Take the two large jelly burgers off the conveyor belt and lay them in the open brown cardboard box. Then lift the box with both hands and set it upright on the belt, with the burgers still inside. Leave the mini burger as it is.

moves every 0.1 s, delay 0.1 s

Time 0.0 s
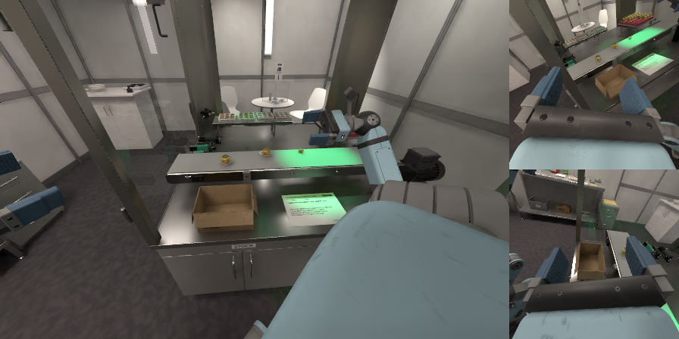C535 R541551378400507499496464593094e613620315 L411544305539507592583541462094e377609191

hold
R498504506499502499500
R496509514496505497500
R493515523494508494500
R491520531492511492500
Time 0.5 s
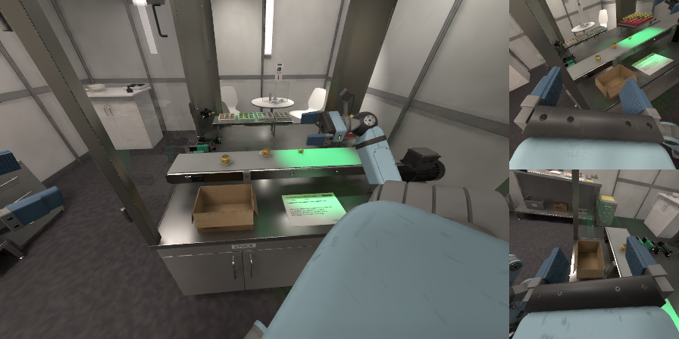C535 R540554384401512505501469595094e614618316 L411544305539507592583541462094e377609191

R490522535491513491500
R490523535491513491500
R490524535492513491500
R490523536492514491500
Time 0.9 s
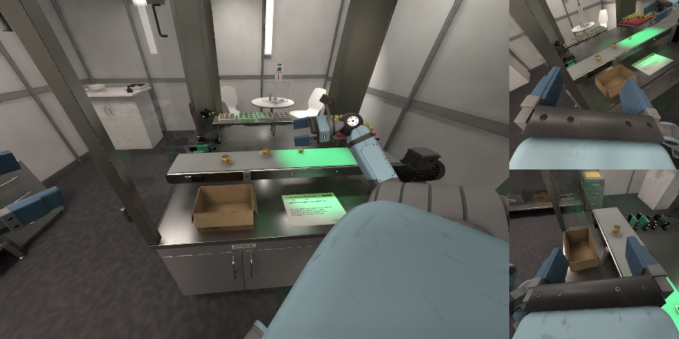C535 R536563397405524519514480597094e618613319 L411544305539507592583541462094e377609191

R490523535491514491500
R491524535491513491500
R491523535491513491500
R491523535491514492500
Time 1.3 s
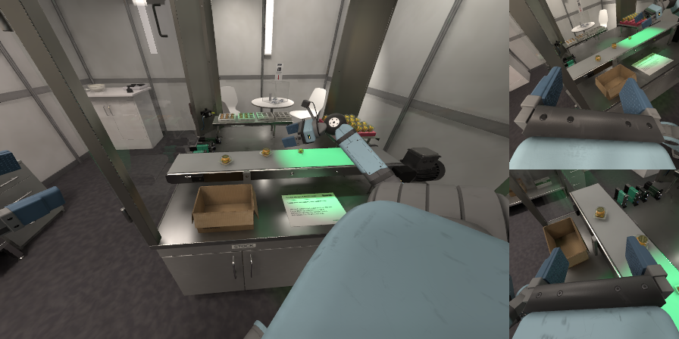C535 R531573413414540532531489595094e622605326 L411544305539507592583541462094e377609191

R491523535491514491500
R491523535491513491500
R491523534491513491500
R491523534491514491500e497465529
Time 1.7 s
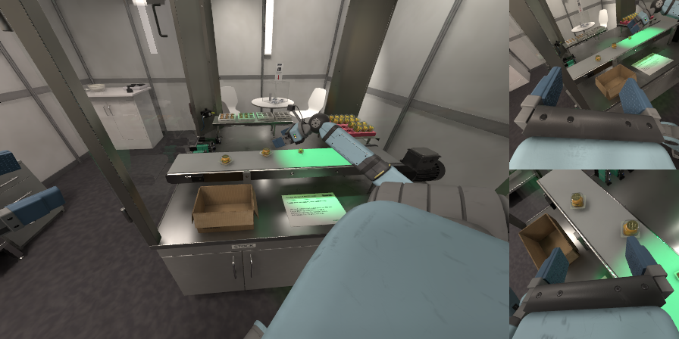C535 R527584428428556541548497588094e622594337 L411544305539507592583541462094e377609191

R493519528493511493500
R496513520495508495500e493484517
R500510515496507496500e481515510
R498509514497506496500e469538506
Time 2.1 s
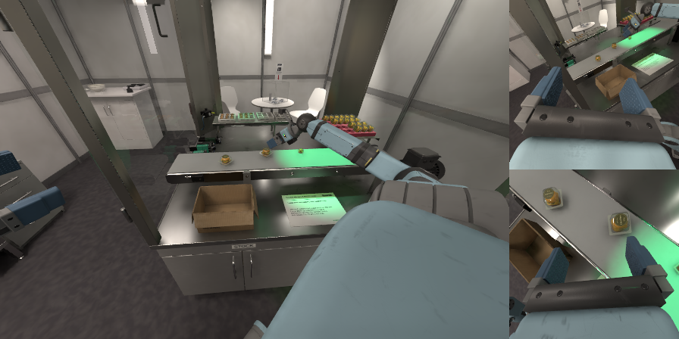C535 R525591440441567545561500579094e617586348 L411544305539507592583541462094e377609191

R495510514497505496500e464539507
R494512517495506495500e457535510
R494516523493509494500e447535512
R492519528493511493500e440529515
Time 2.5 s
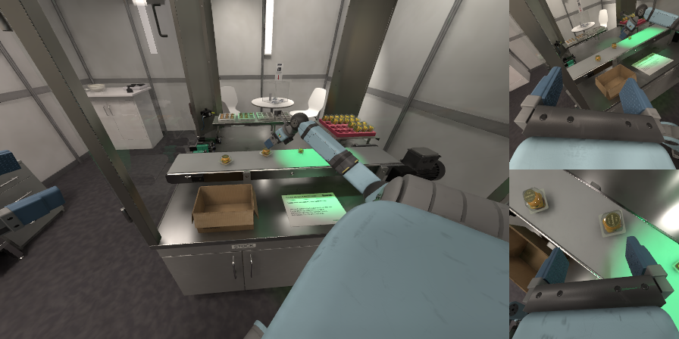C535 R523596447449573545568501574094e604598350 L411543305539507592583541462094e377609191

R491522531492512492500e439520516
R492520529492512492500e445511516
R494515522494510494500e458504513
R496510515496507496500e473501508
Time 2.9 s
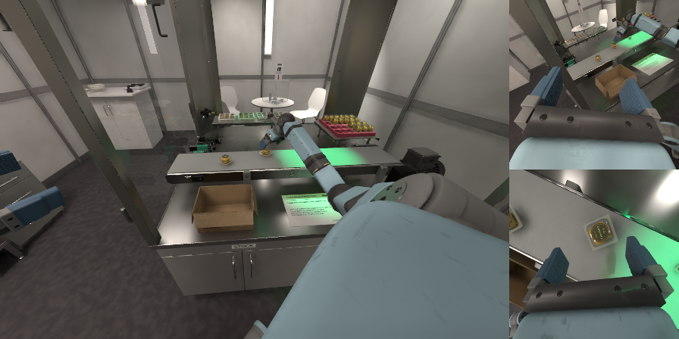C535 R519605459465583543579501561094e579607357 L411544305539507592583541462094e377608191

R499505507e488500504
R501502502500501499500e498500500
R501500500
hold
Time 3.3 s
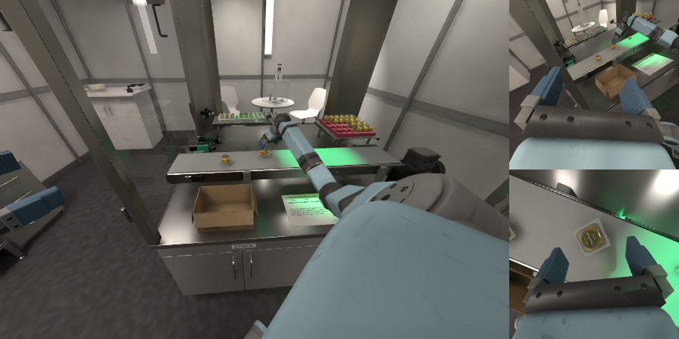C535 R519607462470585542582500558094e572608359 L411544305539507592583541462094e377609191

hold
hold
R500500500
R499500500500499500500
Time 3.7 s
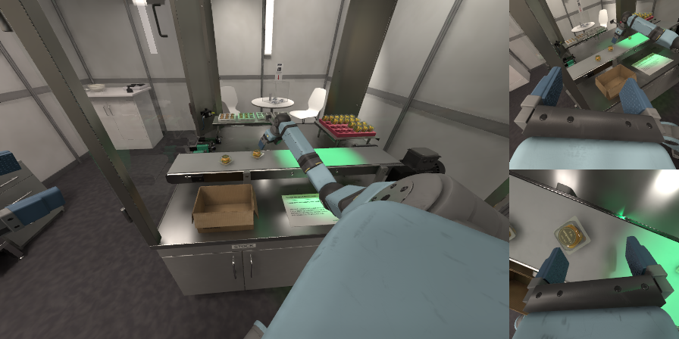C535 R519607462470585543582500558094e572608359 L411544305539507592583541462094e377609191

R496500499500495500500e491504499
R492500497500491500500e484506499
R487500496500487500500e488503501
R485500496500485500500
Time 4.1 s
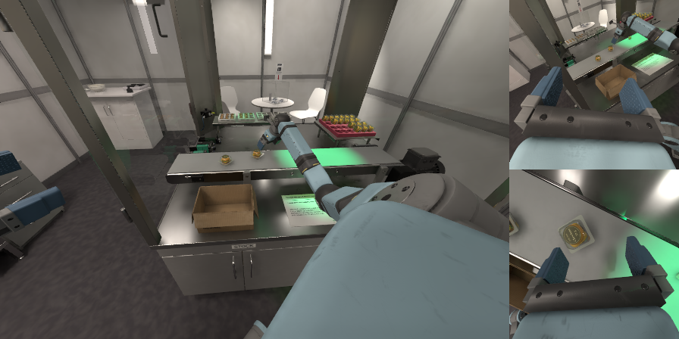C535 R516607461466585539576500565094e568609359 L411544305539507592583541462094e377609191

R485500495500484500500
R486500496500485500500
R489500497500488500500
R492500497500491500500
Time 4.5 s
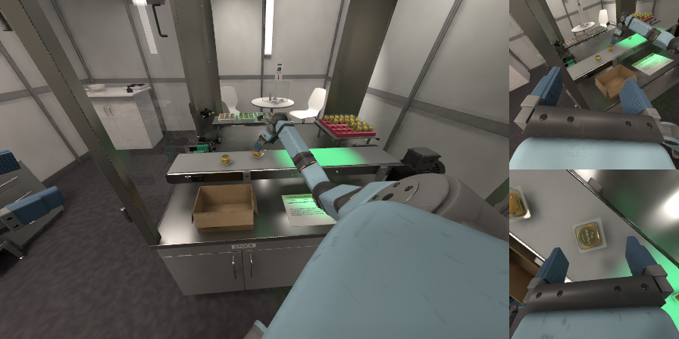C535 R510606459458585531559500581094e566608361 L411543305539507592583541462094e377608191

R496500498
hold
hold
R499502500
R497510501500499500500
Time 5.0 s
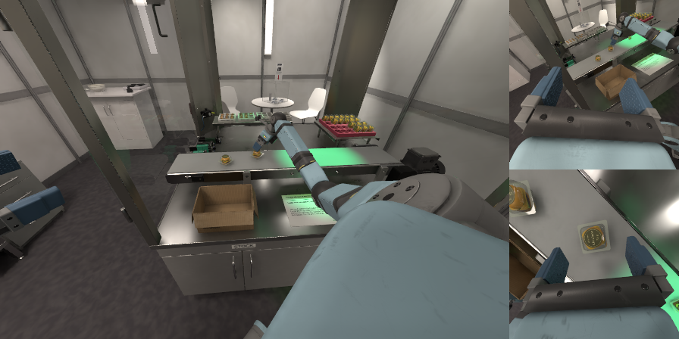C535 R508606459456585528554500584094e565607361 L411543305539507592583541462094e377608191

R495520502
R492527504500499500500
R489527505500499500500
R489523505
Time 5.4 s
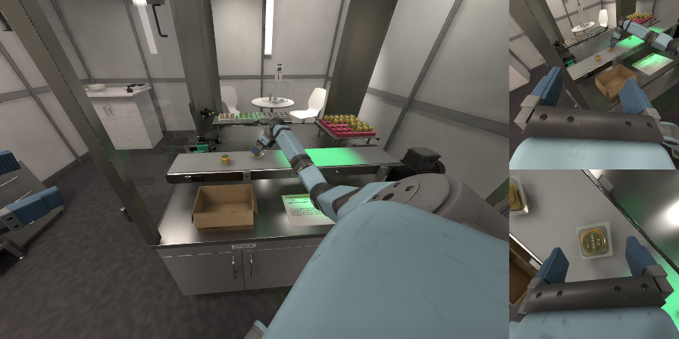C535 R506614460456585528553500585094e563609360 L411543305539507592583541462094e377608191

R492517505
R496509503
hold
hold
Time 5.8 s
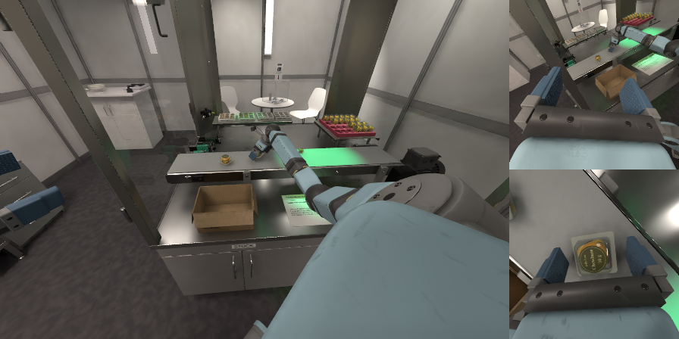C535 R502622462456585527552500585094e560610360 L411544305539507592583541462094e377608191

hold
R500500500500500500497
hold
hold
R500500500500500500497
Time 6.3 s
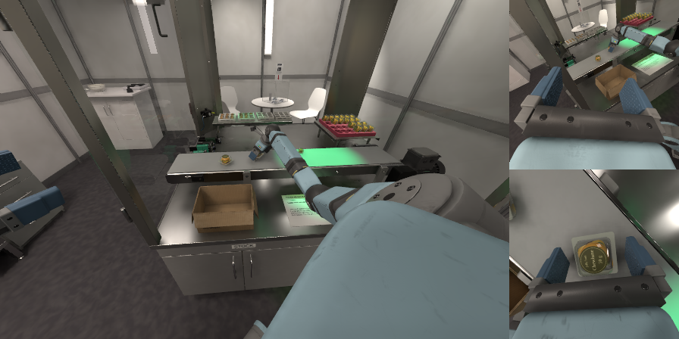C535 R502622461456585527552500585091e560610360 L411543305539507592583541462094e377608191

hold
R500500500500500500497
hold
R500500500500500500497
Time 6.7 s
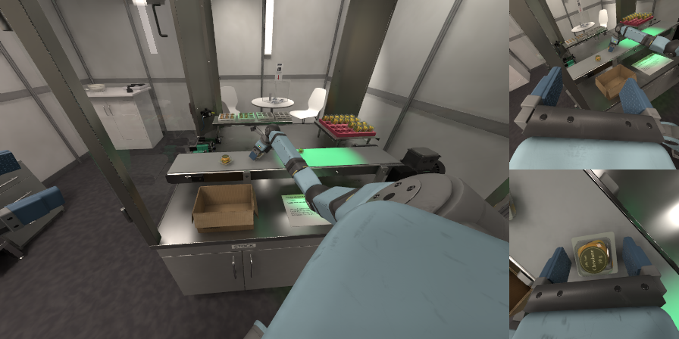C535 R502622461456585527552500585085e560610360 L411543305539507592583541462094e377608191

hold
R500500500500500500497
hold
R500500500500500500497
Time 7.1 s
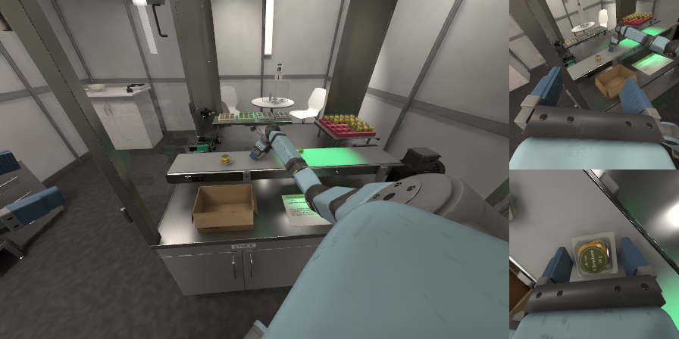C535 R502622461456585527552500585079e560610360 L411543305539507592583541462094e377608191

hold
R500500500500500500497
hold
R500500500500500500497
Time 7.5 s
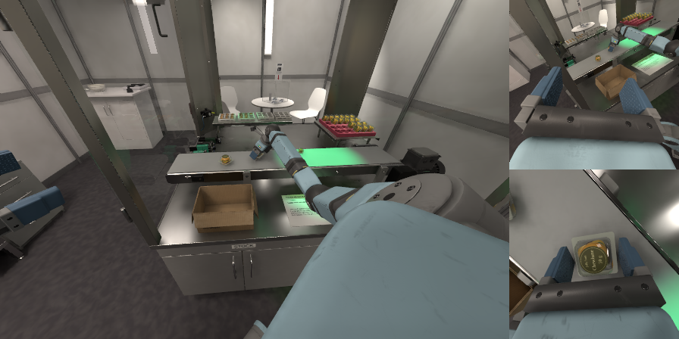C535 R502622462456585527552500585073e560610360 L411543305539507592583541462094e377608191

hold
R500500500500500500497
hold
R500500500500500500497
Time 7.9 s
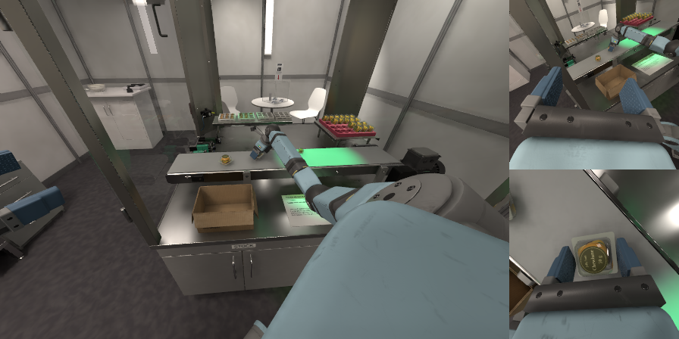C535 R502622462456585527552500585067e560610360 L411543305539507592583541462094e377608191

hold
R500500500500500500497
hold
R500500500500500500497
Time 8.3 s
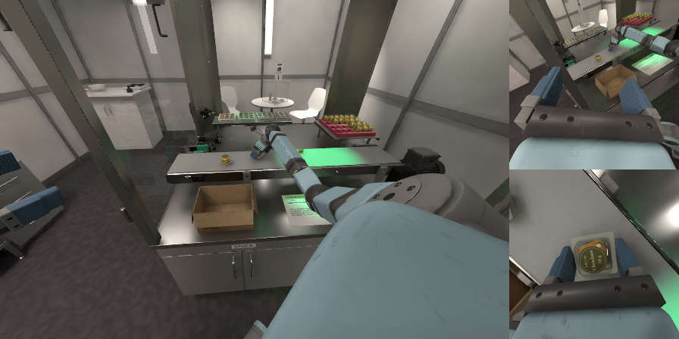C535 R502622462456585527552500585063e560610360 L411543305539507592583541462094e377608191

R500498500
R500487499500498500497
R499475496500497499500
R494469485500494498500e505493505
R489471472499491497500e507497501
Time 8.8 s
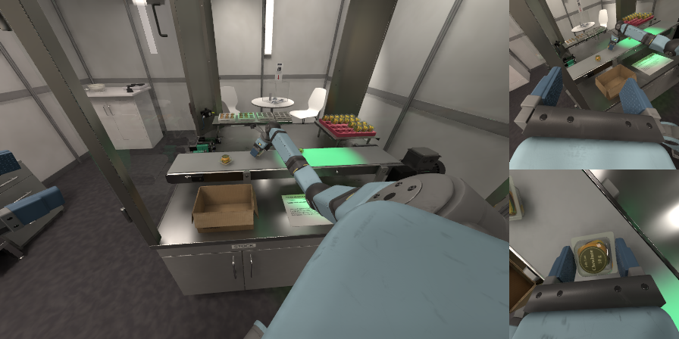C535 R502616461456586526550500586063e560608361 L411544305539507592583541462094e377608191

R484484461499489496500e507506494
R481497455499489496500e506513489
R480505452498489497500
R480507451498489497500
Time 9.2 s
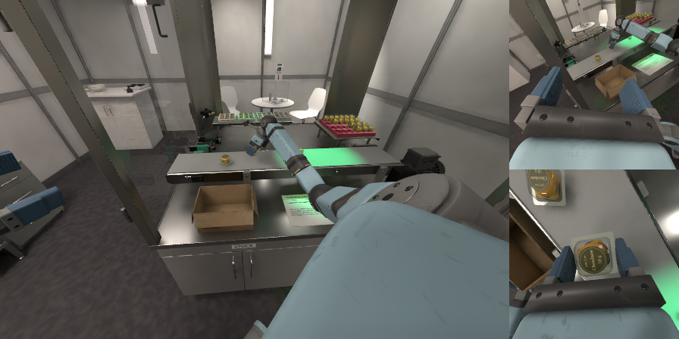C535 R496609445457588519537498593063e563611359 L411544305539507592583541462094e377609191

R481507451499489496500
R480507451499489496500
R480507451498490497500
R481507452498490497500e502511489
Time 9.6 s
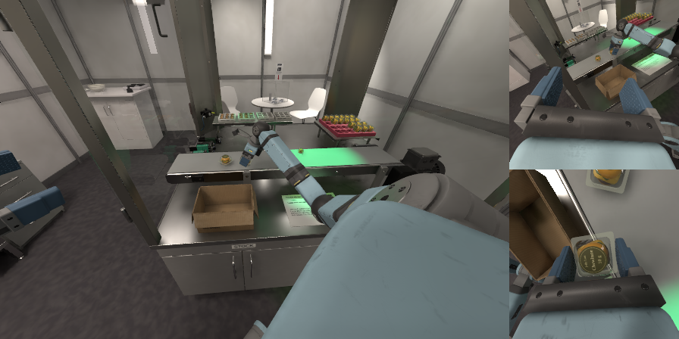C535 R487611424459591511522497598063e564617353 L411544305539507592583541462094e377609191

R481507452498489497500e501509490
R481507452499489497500e498509490
R481509452499489496500
R482512456499489496500
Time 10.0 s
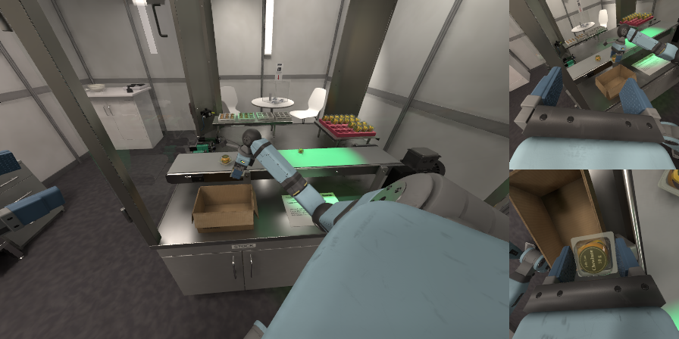C535 R479614403463593504506498600063e564622348 L411544305539507592583541462094e377609191

R487516468498491497500
R493518481499494498500
R497512492499497499500
hold
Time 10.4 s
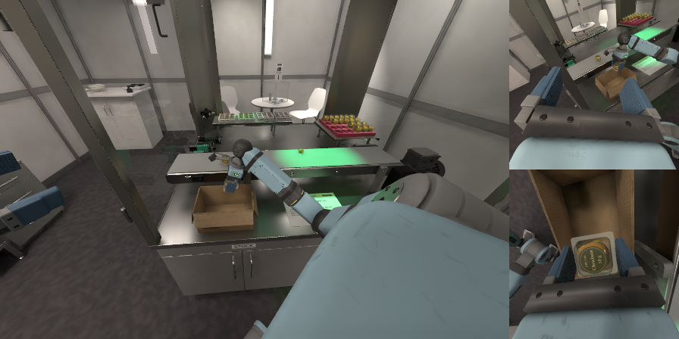C535 R474620389467594498493499600063e563625344 L411544305539507592583541462094e377609191

hold
hold
R499512500
R498524500
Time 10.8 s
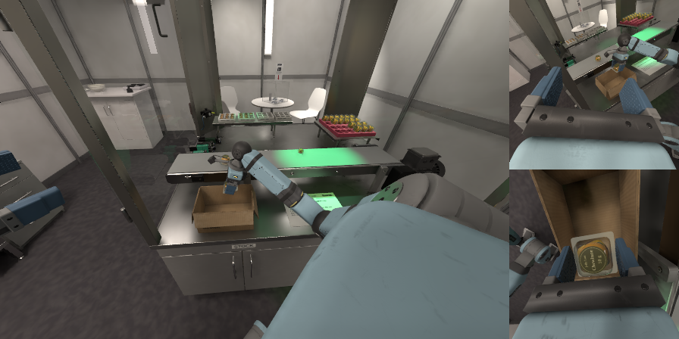C535 R473623388467594497492500600063e564626343 L411544305539507592583541462094e377609191

R497536499500499500500
R496542500
R497547499e507508486
R499547499e507508487
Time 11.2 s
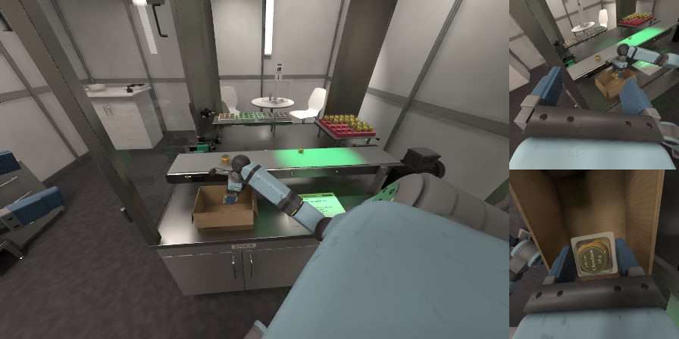C535 R472638388467594497492500600063e565629338 L411544305539507592583541462094e377609191

R500543500e505508487
R500538500e503507489
R500530500
R501523500
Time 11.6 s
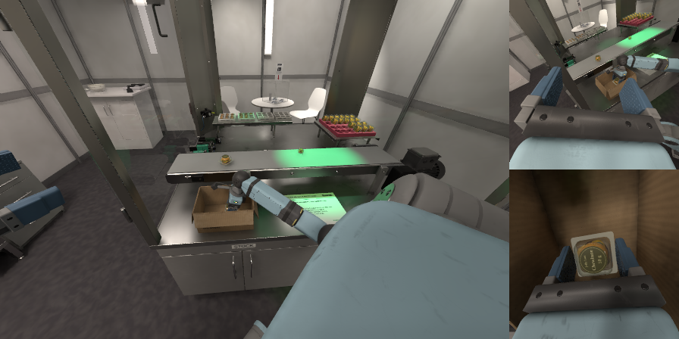C535 R472657388467594497492500600063e567632333 L411544305539507592583541462094e377608191

R501513500
R500506500500500500517
hold
hold
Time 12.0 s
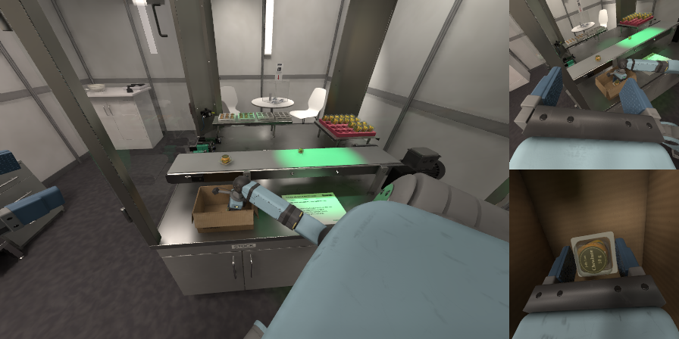C535 R472662388467594497491500600069e567634331 L411543305539507592583541462094e377608191

hold
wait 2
R500487500
R500473500
R500461500
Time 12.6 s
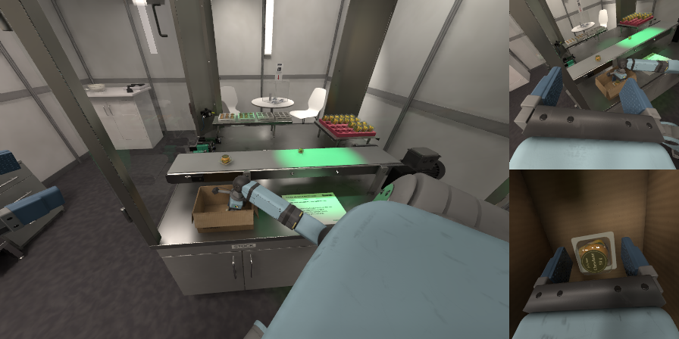C535 R472660388467594497492500600080e567633332 L411544305539507592583541462094e377608191

R500455500500500500500
R500450500e497490516
R500449500e495488518
R500450500e492488517
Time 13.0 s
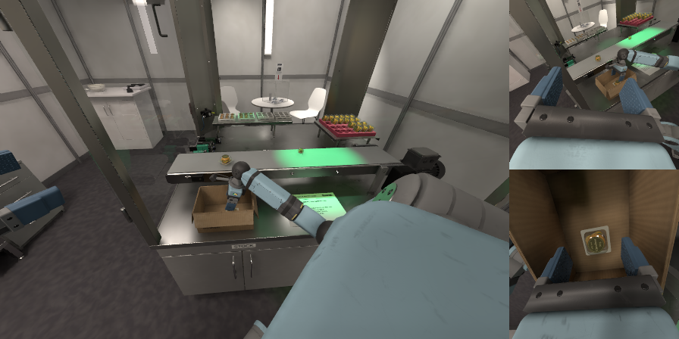C535 R472640388467594497492500600080e566630337 L411543305539507592583541462094e377608191

R499451501e489489517
R499451505500502501500e486488519
R498452512500505501514e484486519
R496459523500509502500e482486518
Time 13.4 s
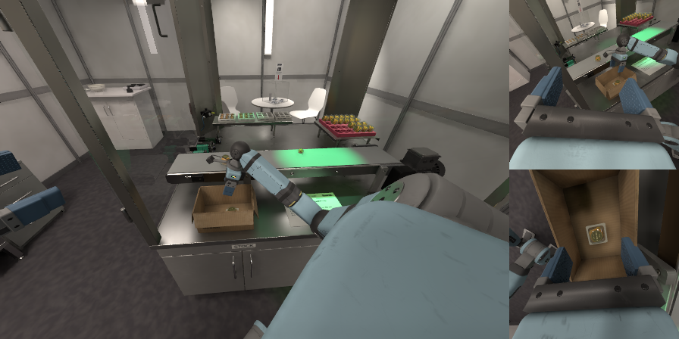C535 R472618389466594498493500600080e561625345 L411544305539507592583541462094e377608191

R495469533501513504500
R494484539502515505500
R494494541502516505500
R494500542501517505500
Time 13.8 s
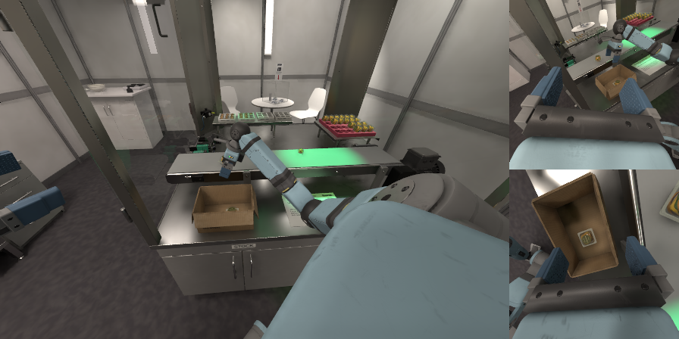C535 R470605402462592506511499599094e554620352 L411544305539507592583541462094e377609191

R494503543502517505500
R495504542502517504500
R495504542502517505500
R494503541502517505500e488493506
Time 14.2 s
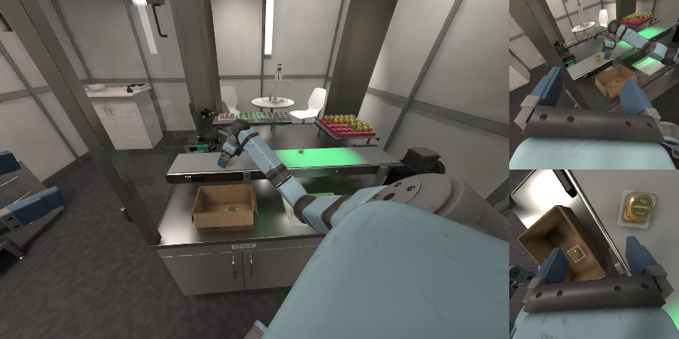C535 R467605421459589517536499593094e548617354 L411544305539507592583541462094e377609191

R495503539502516504500e482494504
R497502532502513503500e475499498
R497503523502509503500e475502495
R498502512e486502496
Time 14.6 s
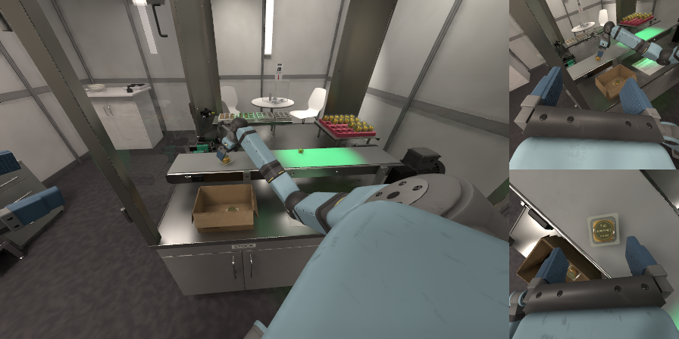C535 R465606437458586528556500583094e539615355 L411544305539507592583541462094e377609191

R499501504501502500500
hold
hold
hold
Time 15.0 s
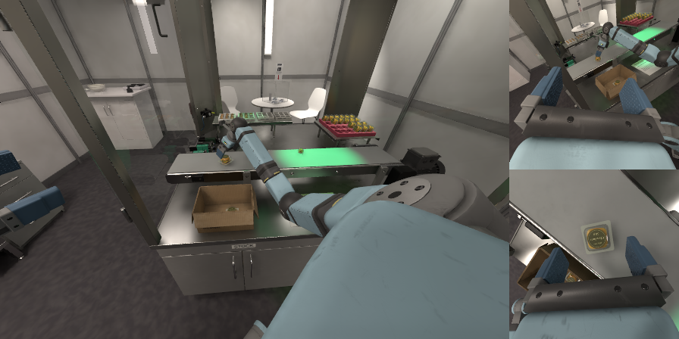C535 R464606440458585531560500580094e535615355 L411543305539507592583541462094e377608191

hold
R500511502500498500500e494504494
R498522505500497500500e489508490
R495527507500498500500e490506492
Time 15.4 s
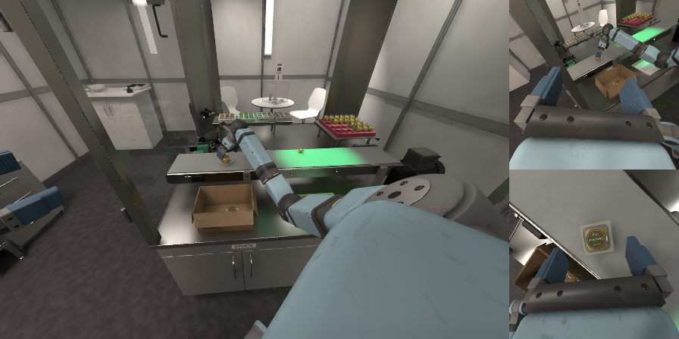C535 R464610441458586530558500581094e534616354 L411544305539507592583541462094e377609191

R493527508500499500500
R492522507
R492517506
R495509503
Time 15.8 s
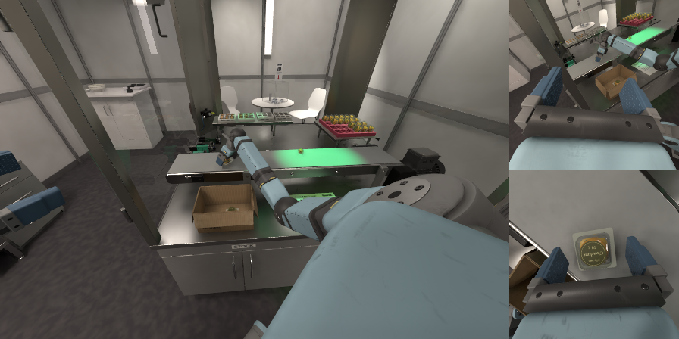C535 R461620444457586529557500582094e531617351 L411544305539507592583541462094e377609191

hold
hold
R500500500
R500500500500500500497
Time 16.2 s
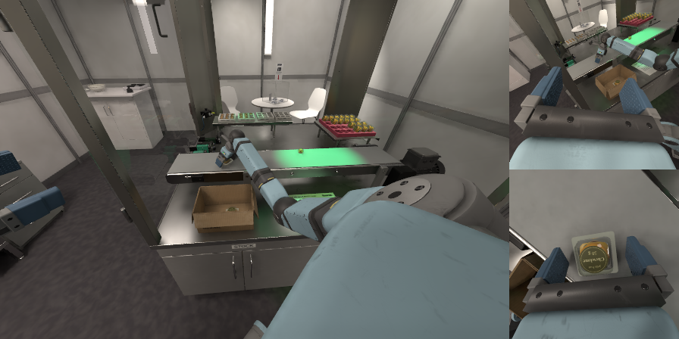C535 R460622444457585530557500582094e530617351 L411544305539507592583541462094e377609191

R500500500
R500500500500500500497
hold
R500500500500500500497
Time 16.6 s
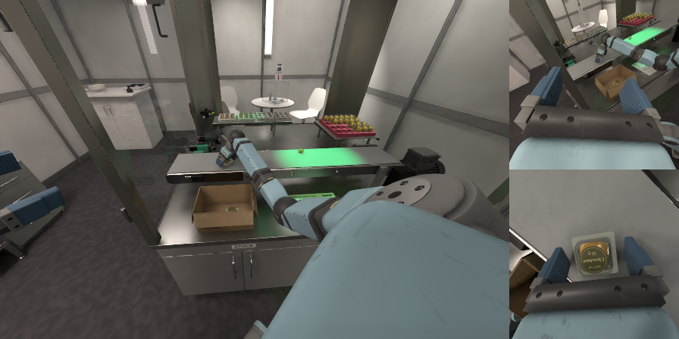C535 R460622445457585530557500582088e530617351 L411544305539507592583541462094e377609191

hold
R500500500500500500497
hold
R500500500500500500497
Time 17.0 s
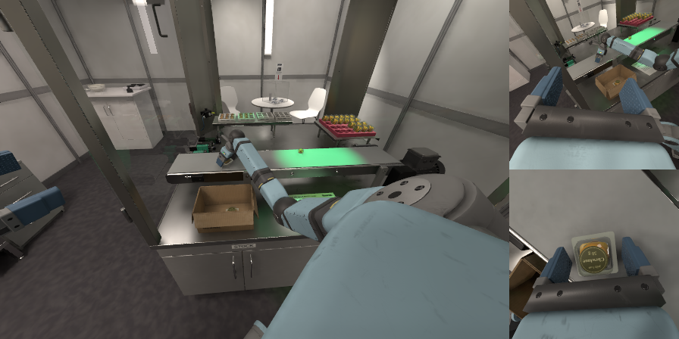C535 R460622445457585530557500582082e530617351 L411544305539507592583541462094e377609191

hold
R500500500500500500497
hold
R500500500500500500497
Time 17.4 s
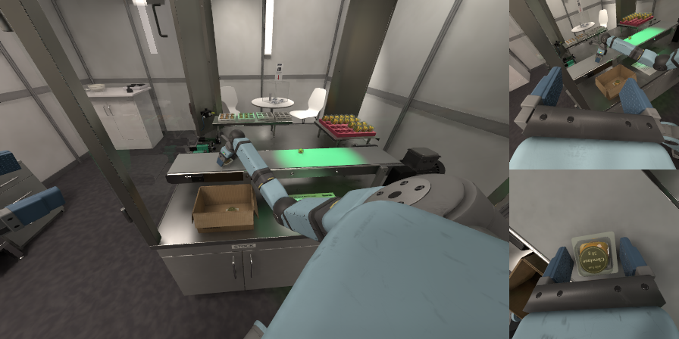C535 R460622445457585530557500582076e530617351 L411544305539507592583541462094e377609191

hold
R500500500500500500497
hold
R500500500500500500497
